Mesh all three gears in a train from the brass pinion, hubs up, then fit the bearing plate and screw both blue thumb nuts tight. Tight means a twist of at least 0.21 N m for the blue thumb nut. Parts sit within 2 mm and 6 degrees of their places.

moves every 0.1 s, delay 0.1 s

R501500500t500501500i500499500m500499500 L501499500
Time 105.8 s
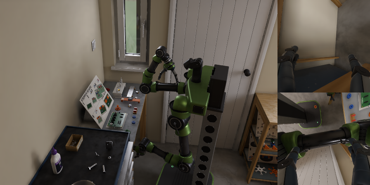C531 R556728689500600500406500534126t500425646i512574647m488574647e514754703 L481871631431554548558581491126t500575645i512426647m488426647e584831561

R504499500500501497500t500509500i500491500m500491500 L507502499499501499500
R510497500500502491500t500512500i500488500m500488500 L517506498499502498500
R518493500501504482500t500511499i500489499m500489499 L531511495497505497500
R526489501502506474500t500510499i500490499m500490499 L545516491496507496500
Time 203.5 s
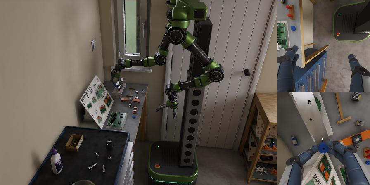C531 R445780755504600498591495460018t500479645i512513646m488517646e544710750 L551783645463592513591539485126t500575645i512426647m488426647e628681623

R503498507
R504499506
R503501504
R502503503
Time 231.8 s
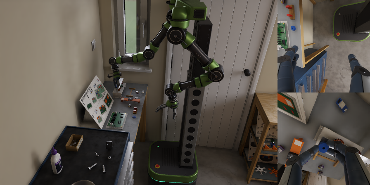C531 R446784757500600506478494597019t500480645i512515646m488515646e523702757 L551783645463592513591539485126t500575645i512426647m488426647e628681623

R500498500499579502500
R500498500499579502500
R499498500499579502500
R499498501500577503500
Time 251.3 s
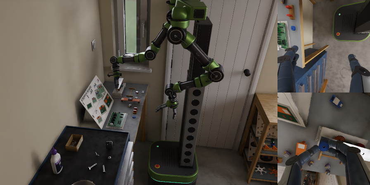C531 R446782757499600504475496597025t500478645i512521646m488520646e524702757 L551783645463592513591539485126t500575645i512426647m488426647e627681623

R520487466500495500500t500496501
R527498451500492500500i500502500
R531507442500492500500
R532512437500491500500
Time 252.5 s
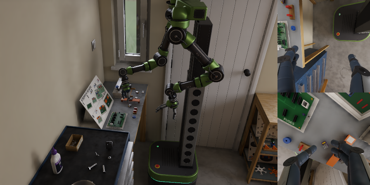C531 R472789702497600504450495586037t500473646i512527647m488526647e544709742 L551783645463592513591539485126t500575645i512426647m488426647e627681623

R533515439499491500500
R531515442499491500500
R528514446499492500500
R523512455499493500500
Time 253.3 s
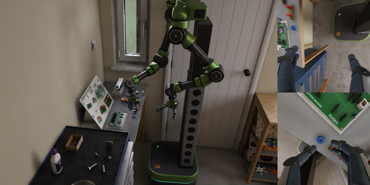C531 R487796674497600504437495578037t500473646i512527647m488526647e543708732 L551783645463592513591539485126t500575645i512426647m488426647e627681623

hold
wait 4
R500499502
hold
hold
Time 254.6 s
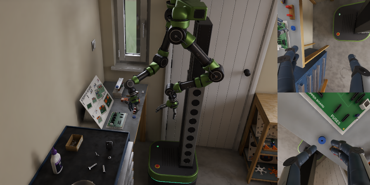C531 R487798673497600503437496578038t500472646i512528647m488527647e542707731 L551783645463592513591539485126t500575645i512426647m488426647e628681623

R501527498
R501524499
R501520500
R501513501
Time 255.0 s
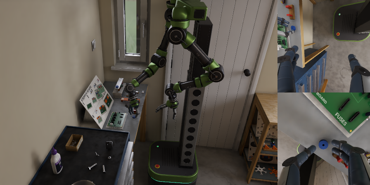C531 R488806673497600503437496578041t500471646i512529647m488528647e538706729 L551783645463592513591539485126t500575645i512426647m488426647e628681623

hold
hold
hold
hold
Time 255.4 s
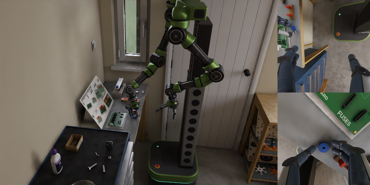C531 R488809673497600503437496578041t500471646i512529647m488528647e536704727 L551783645463592513591539485126t500575645i512426647m488426647e628681623

Rt500505500i500496500m500495500
Ri500495500
Rt500505500i500495500m500495500
Rt500505500i500495500m500495500
Rt500505500i500495500m500495500
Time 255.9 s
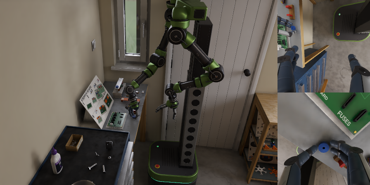C531 R488809673497600503437496578031t500476646i512524647m488524647e536704727 L551783645463592513591539485126t500575645i512426647m488426647e628681623

Rt500505500i500495500m500495500
Rt500505500i500495500m500495500
Rt500501500i500495500m500494500
Rt500504499i500497499m500497499
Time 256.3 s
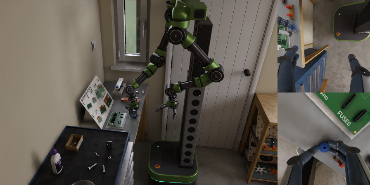C531 R488809673497600503437496578022t500480646i512520647m488519647e536704727 L551783645463592513591539485126t500575645i512426647m488426647e628681623

R501500501501500500500t500510496i500493497m500494497
Rt500516493i500490496m500490496
Rt500516493i500489496m500489496
Rt500515494i500488496
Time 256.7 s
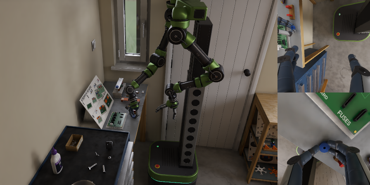C531 R488809673497600504437495578020t500482645i512519647m488518646e536704727 L551783645463592513591539485126t500575645i512426647m488426647e628681623

Rt500514495m500488496
R500498500
R501489501
R501478503499499500500
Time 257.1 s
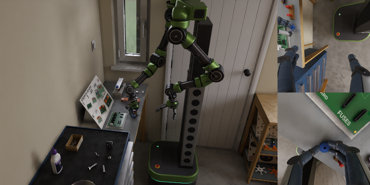C531 R488809673497600504437495578019t500482645i512519647m488518646e536704727 L551783645463592513591539485126t500575645i512426647m488426647e628681623

R500465508500495500500
R497456515500489501500
R493457528502480502500
R490465541503470503500
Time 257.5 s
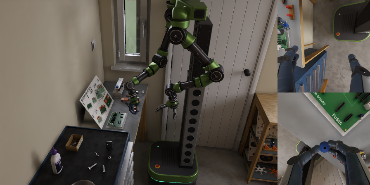C531 R487798675496600503432495573019t500482645i512519647m488518646e541707731 L551783645463592514591539485126t500575645i512426647m488426647e628681623

R488476552504462505500
R486485558505458507500
R485491561505456509500
R483493562505455510500
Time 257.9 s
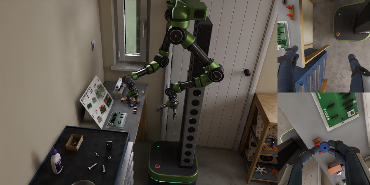C531 R483790691488599504409487540019t500482645i512519647m488518646e545709737 L551783645463592514591539485126t500575645i512426647m488426647e628681623

R483493562504455509500
R482493563502454507500
R483493565502454505500
R483493565501453503500
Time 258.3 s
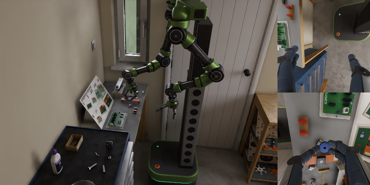C531 R476788710477597497403477492019t500482645i512519647m488518646e549711742 L551783645463592514591539485126t500575645i512426647m488426647e628681623

R484492564502453500500
R484492562502453498500
R484492561504453497500
R483493561506454495500
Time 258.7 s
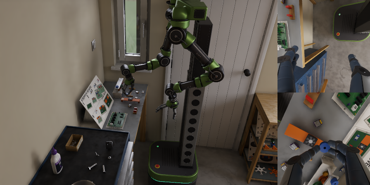C531 R471785730480597486420476445019t500482645i512519647m488518646e550711746 L551783645463592513591539485126t500575645i512426647m488426647e628681623

R483492561509454494500
R482492561511455493500
R481492561512454494500
R480494561511454496500
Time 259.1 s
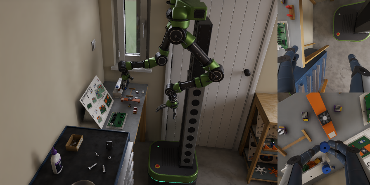C531 R464783752495599488460487409019t500483645i512519647m488518646e544710748 L551783645463592513591539485126t500575645i512426647m488426647e628681623

R478495562509454498500
R479496564507453499500
R481496565504453500500
R483494565503453501500
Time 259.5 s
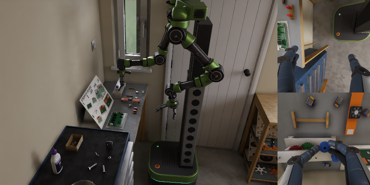C531 R457782771501600494510494401019t500483645i512519647m488518646e542709751 L551783645463592513591539485126t500575645i512426647m488426647e628681623

R484494563502454501500
R484494560502457501500t500513496i500487496
R486495552501463501500
R489495543501469501500
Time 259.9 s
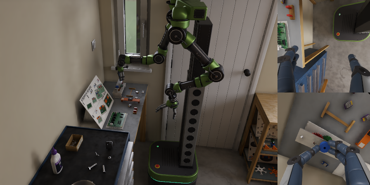C531 R452780788503600495550494414019t500482645i512518647m488518646e542709755 L551783645463592513591539485126t500575645i512426647m488426647e628681623

R493496531501478502500
R496496521501485502500
R498497512501491501500
R499497507
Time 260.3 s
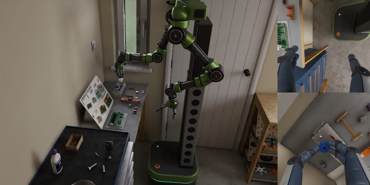C531 R449779798503600497570495428019t500482645i512518647m488517646e540708759 L551783646463592513591539485126t500575645i512426647m488426647e628681623

hold
hold
hold
hold
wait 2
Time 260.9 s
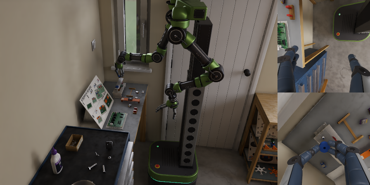C531 R449778799503600497572496430019t500482645i512518647m488517646e540708759 L551783645463592513591539485126t500575645i512426647m488426647e628681623

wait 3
R501499499
hold
hold
R501500499
hold
hold
R502499501
R503499503
R505499505
R506500505
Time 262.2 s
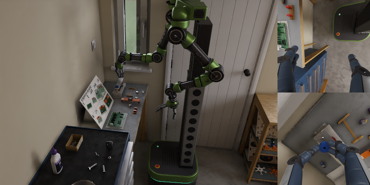C531 R449779799503600497572496430019t500482645i512518647m488517646e540708759 L551783645463592513591539485126t500575645i512426647m488426647e628681623

R506500505
R505501505
R505501504
R505502504
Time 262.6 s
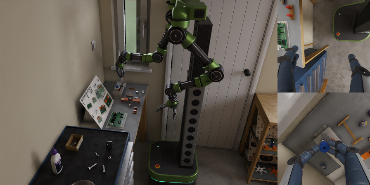C531 R451779801503600497572496430019t500482645i512518647m488517646e541709760 L551783645463592513591539485126t500575645i512426647m488426647e628681623

R504504503
R503505502
R502506501
R501507501
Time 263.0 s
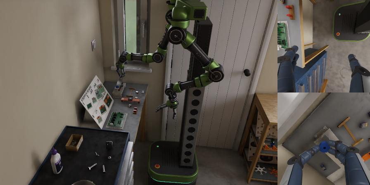C531 R452780802503600497572496430019t500482645i512518647m488517646e542709760 L551783645463592513591539485126t500575645i512426647m488426647e628681623

R500508501
R500508500
R500506500
R501503499
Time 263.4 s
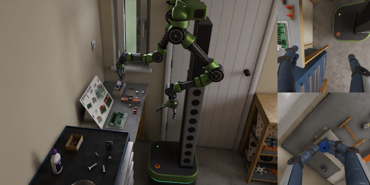C531 R452783802503600497572496430019t500482645i512518647m488517646e541709760 L551783645463592513591539485126t500575645i512426647m488426647e628681623

hold
hold
R501501499500507501500t500513495i500489495m500491496
R501501499500515500500t500512496i500490496m500491497
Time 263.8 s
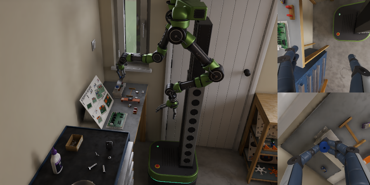C531 R452783802503600497572496430019t500482645i512518646m488517646e541708760 L551783645463592513591539485126t500575645i512426647m488426647e627681623

R501501499499528500500t500511496m500492497
R501501500499541500500i500491497
R502501500500555500500t500511496m500493498
R502501500500566500500
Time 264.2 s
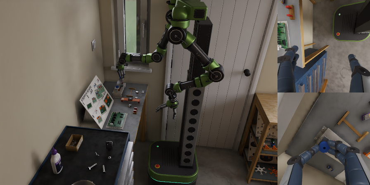C531 R452783802502600495546495411019t500481645i512518646m488517646e537707760 L551783645463592513591539485126t500575645i512426647m488426647e627681623

R502501500500573500500
R502500499501575499500
R502500499501576499500
R502500499500576498500
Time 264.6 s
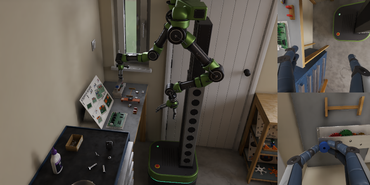C531 R453783802498600494481494402019t500481645i512518646m488517646e529704762 L551783645463592513591539485126t500575645i512426647m488426647e627681623

R502500499500576499500
R502501499500576498500
R502500499500576498500
R502500499499576499500
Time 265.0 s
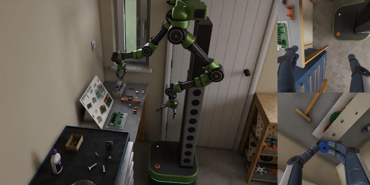C531 R453783802494600498410494457019t500481645i512518646m488517646e514694769 L551783645463592513591539485126t500575645i512426647m488426647e628681623

R502500499499577499500
R501500499499577499500
R501500499498577499500
R501500499498576499500
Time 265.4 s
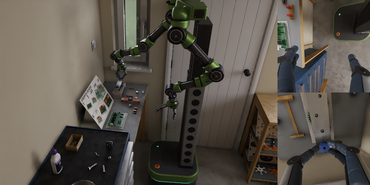C531 R453783801494600502404494529019t500481645i512518646m488517646e510689775 L551783645463592513591539485126t500575645i512426647m488426647e628681623

R501500499498576500500
R501500499499576500500
R501500499499576500500
R501500499499576500500
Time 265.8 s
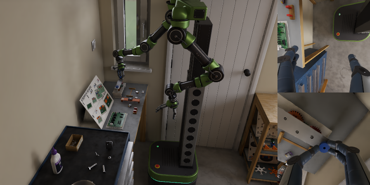C531 R452783801498600505457494590019t500481645i512518646m488517646e516693777 L551783645463592513591539485126t500575645i512426647m488426647e628681623

R501500499498577501500
R501500500499577501500
R501500500499577501500
R501500500499577501500
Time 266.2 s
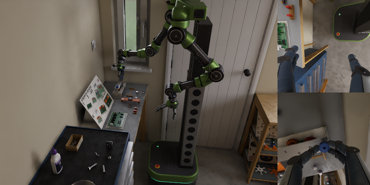C531 R452783801502600505538494592019t500481645i512518646m488517646e528701773 L551783645463592513591539485126t500575645i512426647m488426647e627681623

R501500500500576502500
R501500500500575502500
R501500500500568502500
R501500500500558502500
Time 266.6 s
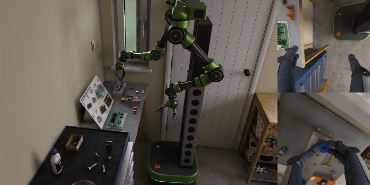C531 R452783802506600502594494534019t500481645i512517646m488516646e539707766 L551783645463592513591539485126t500575645i512426647m488426647e627681623

R500500500500539502500
hold
R501500500501509501500
hold
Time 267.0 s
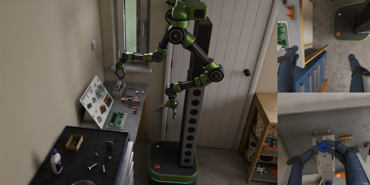C531 R452783802504600499598496483019t500481645i512517646m488517646e543709762 L551783645463592513591539485126t500575645i512426647m488426647e627681623

hold
hold
R501500499500499500500t500508497i500494498m500495498
R501499499500497500500t500503499i500498499m500498499
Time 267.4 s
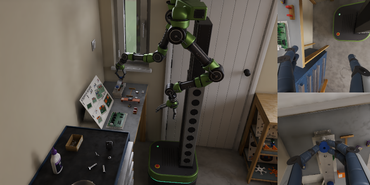C531 R452783802504600499598496481019t500481645i512517646m488517646e543709762 L551783645463592513591539485126t500575645i512426647m488426647e628681623

R501499499500492500500t500499500i500501500m500501500
R501498499500480500500t500498500i500502500m500502500
R501496499500466500500t500497500i500503500m500504500
R501495499500449500500t500496500i500504500m500505500
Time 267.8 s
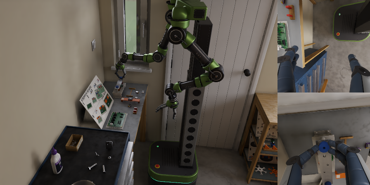C531 R452783802504600500599496490023t500479645i512519646m488518646e543709762 L551783646463592513591539485126t500575645i512426647m488426647e628681623

R501495500500436500500t500494500i500506500m500507500
R500496500500427501500t500494500
R500498500499423501500t500497500
R500498499499422501500i500502500m500502500
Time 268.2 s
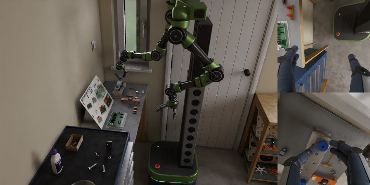C531 R453782802505600503587494550035t500473645i512524646m488524646e538707766 L551783645463592513591539485126t500575645i512426647m488426647e628681623

R500498499499421500500t500501500
R500498499499421500500
R500498499499421499500
R501497499499421499500
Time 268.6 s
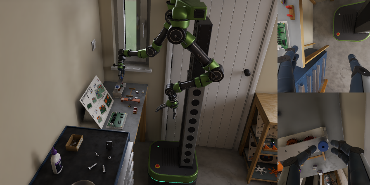C531 R452782802500600506518494598037t500472645i512526646m488526646e527700774 L551783646463592513591539485126t500575645i512426647m488426647e628681623

R502497499499421499500
R503497499500421498500
R503498499500422498500
R503498499501422498500
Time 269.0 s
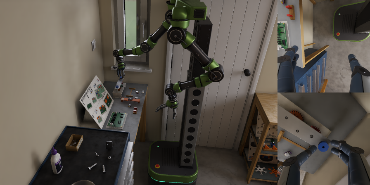C531 R452782802495600504437494577037t500472645i512526646m488526646e515692777 L551783646463592513591539485126t500575645i512426647m488426647e628681623

R503498500501421499500
R502498501501421499500
R502499500502421499500
R502499500502421499500
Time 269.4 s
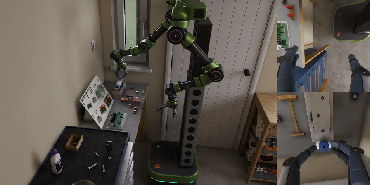C531 R453782802494600499400494502037t500472645i512526646m488526646e512691773 L551783645463592513591539485126t500575645i512426647m488426647e628681623

R501499501502421499500
R501499501502421500500
R501500501502421500500
R501500501502421501500
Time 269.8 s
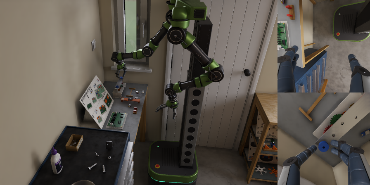C531 R453782802497600494442493418037t500472645i512526646m488526646e524701764 L551783645463592513591539485126t500575645i512426647m488426647e628681623

R500499501502420501500
R500499501502420502500
R500500501502422502500
R499501502502430503500
